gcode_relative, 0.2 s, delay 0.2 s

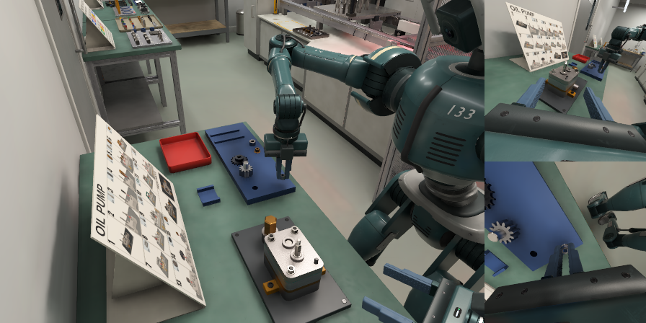R 348 -215 59, 1 0 -100, -94 35 -1, 12. L 395 219 138, 45 -88 -13, -89 -45 -1, 75. Base. Camera 725 446 631, -29 -76 -57, -93 37 -2

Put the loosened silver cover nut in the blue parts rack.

T1 G91 G1 X0.4 Y0.5 Z-5.0 A0.0 B0.0 C0.0 S6.3
